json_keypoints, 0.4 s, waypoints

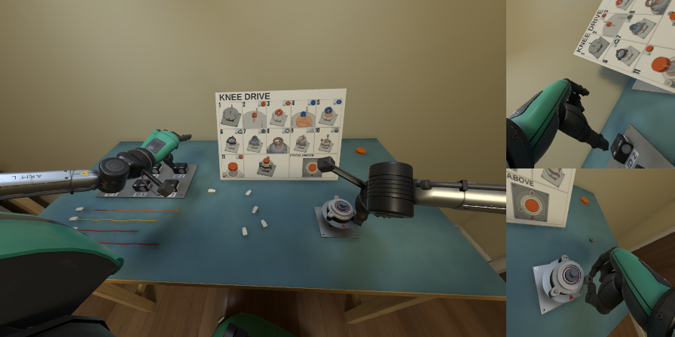R 443 -111 68, -1 0 -100, 90 -44 0, 3, tips 12 33 107, 18 58 109, 6 45 63, -10 42 57, -22 41 52. L 459 436 132, 63 32 -70, -77 24 -59, 69, tips 15 12 123, 15 -101 125, 7 -43 75, -10 -40 66, -21 -39 60. Base. Head 22 36. Camera 135 33 452, 67 30 -68, 37 -93 -5
{"right": {"points": [443.7, -110.6, 187.5, 432.8, -106.0, 67.6, 453.1, -115.9, 67.5], "thumb": [12.0, 33.4, 107.0], "index": [18.2, 57.6, 109.1], "middle": [6.3, 44.5, 63.2], "ring": [-10.2, 41.6, 56.8], "little": [-21.7, 41.3, 51.5]}, "left": {"points": [383.1, 396.7, 216.4, 424.3, 446.2, 105.8, 493.5, 425.2, 158.2], "thumb": [15.2, 12.1, 123.0], "index": [15.0, -101.1, 125.1], "middle": [6.6, -43.3, 74.6], "ring": [-9.7, -40.1, 66.2], "little": [-21.2, -39.4, 60.0]}, "base": [0.0, 0.0, 0.000], "head": [0.384, 0.627]}

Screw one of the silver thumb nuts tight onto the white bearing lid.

{"right": {"points": [443.1, -109.6, 186.2, 433.9, -104.6, 66.2, 450.5, -115.8, 66.2], "thumb": [21.2, 56.2, 91.0], "index": [23.8, 34.9, 91.3], "middle": [6.3, 44.7, 62.8], "ring": [-10.6, 41.9, 56.6], "little": [-21.1, 40.6, 51.9]}, "left": {"points": [383.4, 396.7, 216.2, 424.6, 446.2, 105.4, 494.0, 425.0, 158.0], "thumb": [15.2, 12.4, 123.4], "index": [15.0, -105.2, 124.2], "middle": [6.6, -43.3, 74.7], "ring": [-9.7, -40.1, 65.5], "little": [-21.0, -39.4, 60.0]}, "base": [0.1, 0.1, 0.000]}
